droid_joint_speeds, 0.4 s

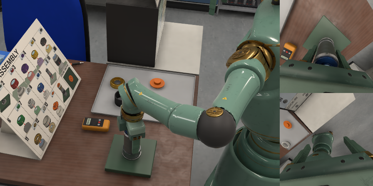R joints 125 44 -81 129 -106 122 -134, 380 -158 263, 0 0 -100, 0 -100 0, 110. L joints 67 104 -67 122 116 -87 -85, 353 487 80, 0 0 -100, -77 64 0, 62. Torso joints 194. Base. Camera -87 1172 1032, 39 -63 -67, -84 -54 3

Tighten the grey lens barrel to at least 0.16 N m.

[0.00, 0.00, 0.00, 0.00, 0.00, 0.00, 0.00, 0.00, -0.11, 0.02, 0.09, 0.01, -0.01, 0.05, 2.04, 0.44, 0.000, 0.000, 0.000, 0.000]
